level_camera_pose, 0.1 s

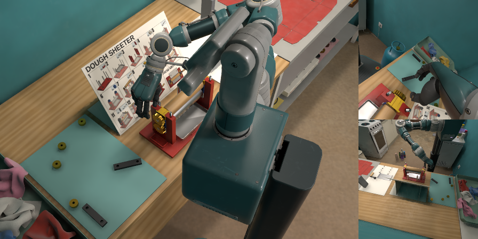R -93 999 799, -2 100 -3, -50 -4 -87, 40, tips 15 19 124, 24 74 125, 7 74 126, -10 40 66, -22 39 60. Base. Camera 1220, 0 80 60, 100 0 0
R477750450498600497450496413040t500500500i500500500m500500500r500500500l500500500 B500500500

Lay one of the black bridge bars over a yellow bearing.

R472752445499600497464497407040r500501500
